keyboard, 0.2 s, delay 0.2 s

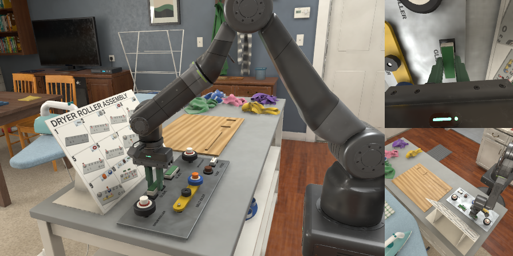R -129 446 771, 0 100 0, -94 0 34, 21. Base. Camera 484, -1 33 94, 100 4 0

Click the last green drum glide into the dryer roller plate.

> f4 x21
